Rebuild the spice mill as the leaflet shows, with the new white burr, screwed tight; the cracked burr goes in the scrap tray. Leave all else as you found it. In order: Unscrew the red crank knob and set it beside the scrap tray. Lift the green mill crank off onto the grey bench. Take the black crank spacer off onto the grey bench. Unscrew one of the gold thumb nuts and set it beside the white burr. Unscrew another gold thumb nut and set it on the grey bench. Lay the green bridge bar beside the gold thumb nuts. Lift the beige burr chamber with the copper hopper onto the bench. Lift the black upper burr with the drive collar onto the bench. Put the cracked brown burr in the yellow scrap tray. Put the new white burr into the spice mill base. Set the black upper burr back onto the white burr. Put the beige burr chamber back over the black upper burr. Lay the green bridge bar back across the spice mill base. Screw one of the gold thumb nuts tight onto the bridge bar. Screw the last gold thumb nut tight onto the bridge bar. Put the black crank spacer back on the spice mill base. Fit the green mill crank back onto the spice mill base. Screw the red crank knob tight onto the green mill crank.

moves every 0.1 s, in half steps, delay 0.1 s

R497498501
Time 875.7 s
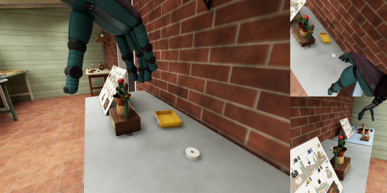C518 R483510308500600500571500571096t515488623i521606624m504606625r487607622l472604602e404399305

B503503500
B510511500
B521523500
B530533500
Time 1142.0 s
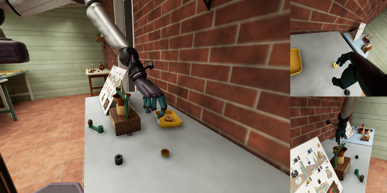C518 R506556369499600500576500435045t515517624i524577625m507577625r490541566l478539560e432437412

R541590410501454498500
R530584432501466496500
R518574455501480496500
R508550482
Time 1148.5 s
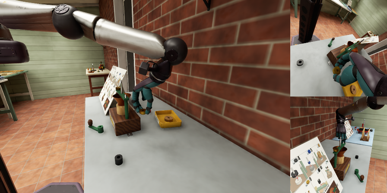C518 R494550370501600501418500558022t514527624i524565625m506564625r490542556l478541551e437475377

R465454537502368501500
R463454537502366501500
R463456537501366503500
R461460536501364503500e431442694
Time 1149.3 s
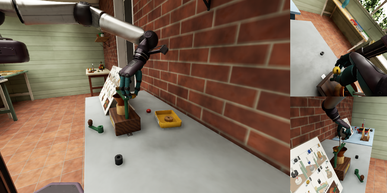C518 R484538382497600502437500422022t514528624i524565625m506564625r490542556l478541551e424453437

R461472538498370499500e377458612
R467490532497390501500e403462577
R474508523496418499500e433470546
R485514514498450499500e463486524
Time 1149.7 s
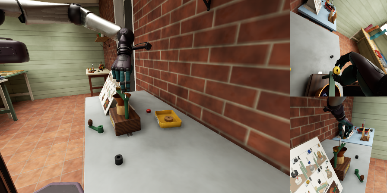C518 R477533389496600500505500400022t514528624i524565625m506564625r490542556l478541551e404446457

Re484494510
R497504501
hold
Rt500510497i498495499m500496499l500501500
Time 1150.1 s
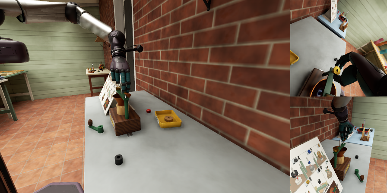C518 R475535391497600499527499404022t514528624i524565625m506564625r490542556l478541551e400444460

hold
hold
hold
R499500496
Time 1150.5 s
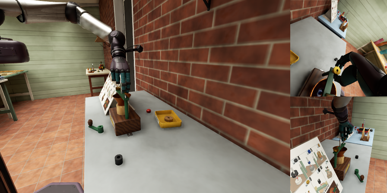C518 R475535391497600499527499404022t514528624i523565625m506565625r489543556l478542551e400444460

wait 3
R501498498
hold
hold
R499504497
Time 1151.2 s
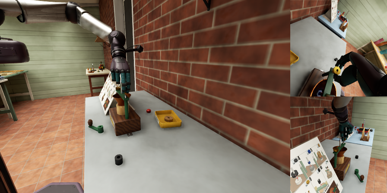C518 R476536391497600499527499404022t514528624i523565625m506565625r489543556l478542551e400444460

R499510497
R499514497
R499514497
R499510497
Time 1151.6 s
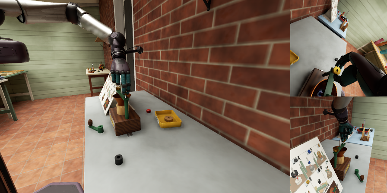C518 R476537390497600498527499404022t514528624i523565625m506565625r489543556l478542551e401445460

hold
hold
hold
R499506497501500496500t500511497i499493498m500494498
R497510497502502492500t501517495i499490497m500491497
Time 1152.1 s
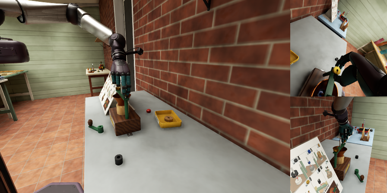C518 R476538390497600499527499404022t514528624i523565625m506565625r489543556l478542551e401446460

R497510497502506492500
R499506497501518496500t501519495i499489497m500491497r500501500
R499502497503556499500i499490497
R499502497502596501500
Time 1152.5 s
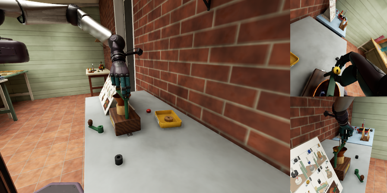C518 R476540390500600500521500402021t513528624i524564625m506564625r490543556l478542551e401447460

R499502497502626501500
R499502497499640502500t504519494
R499502497499644502500
R499502497501644503500
